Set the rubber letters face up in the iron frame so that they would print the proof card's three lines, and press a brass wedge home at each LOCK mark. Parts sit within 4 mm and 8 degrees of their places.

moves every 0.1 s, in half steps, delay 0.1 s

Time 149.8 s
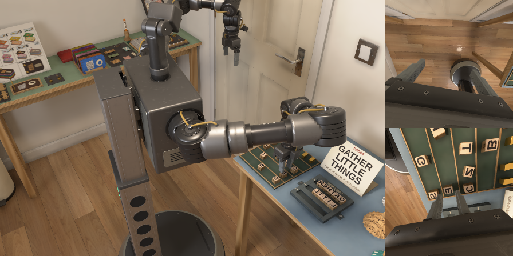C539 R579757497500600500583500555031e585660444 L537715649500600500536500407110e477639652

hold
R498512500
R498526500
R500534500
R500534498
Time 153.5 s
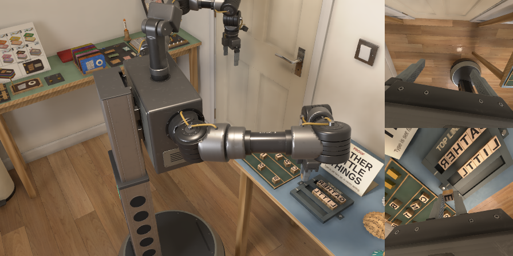C539 R595756483500600500484500401023e584663428 L537715649500600500536500407110e477639652

R524500477500602498500e497492486
R522498480500594498500e497498488
R516500484500572500500e499508488
R511502491500546500500e499506492
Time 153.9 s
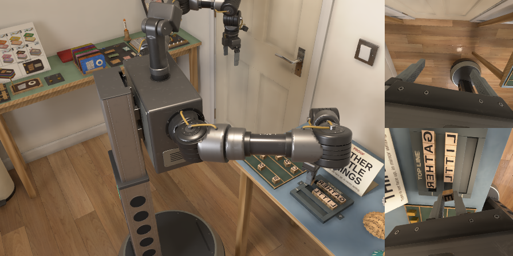C539 R600756479500600500424500435023e583663425 L537715649500600500536500407110e477639652

R508506495500522500500e500504500
R502510498500508500500
R500508500
R498508500
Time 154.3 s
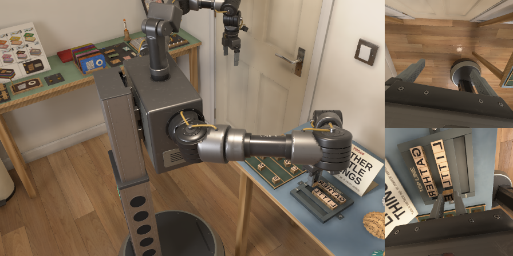C539 R601757478500600500415500447023e583664425 L537715649500600500536500407110e477639652

hold
hold
hold
R500510500
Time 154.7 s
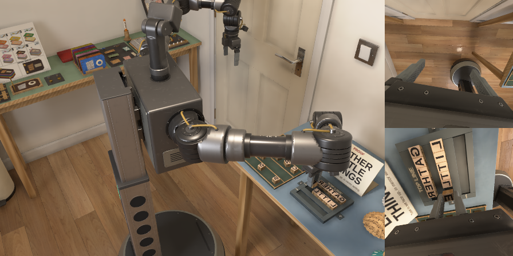C539 R601758478500600500415500447023e583664425 L537715649500600500536500407110e477639652

R500520500
R500526498
R502524498
R500522498
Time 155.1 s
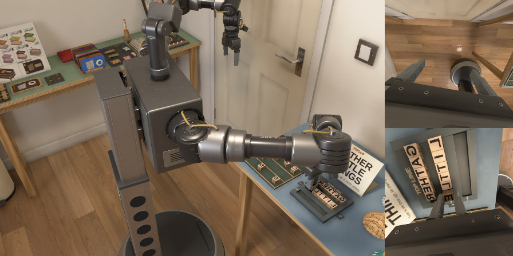C539 R601762478500600500415500447023e584667426 L537715649500600500536500407110e477639652

R500518500
R502512498
R502508496
hold
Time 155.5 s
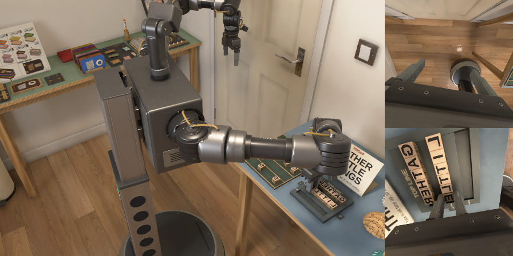C539 R601765477500600500415500447023e584669426 L537715649500600500536500407110e477639652

hold
hold
R500500498498500500515
R500500498500500500508
hold
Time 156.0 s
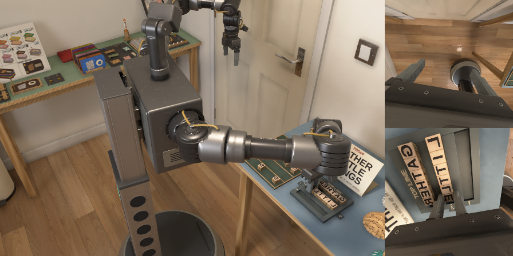C539 R601765477500600500415500447031e584669426 L537715649500600500536500407110e477639652

R500500500
hold
hold
R500498500
R500494500
